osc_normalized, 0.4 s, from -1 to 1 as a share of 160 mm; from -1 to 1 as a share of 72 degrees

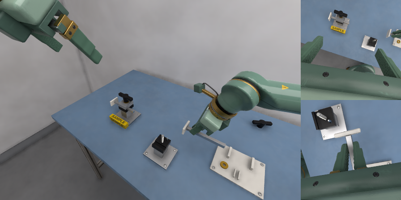R 478 -103 999, 17 33 -93, 88 -47 -1, 11. L 418 206 1279, 55 -18 -82, -35 -94 -4, 110. Base. Camera 155 11 1376, 77 10 -63, 13 -99 0

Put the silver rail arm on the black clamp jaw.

[-0.040, 0.589, 0.057, 0.004, 0.003, 0.006, 1.00, 0.000, 0.000, 0.000, 0.000, 0.000, 0.000, -1.00, 0.000, 0.000, 0.000]
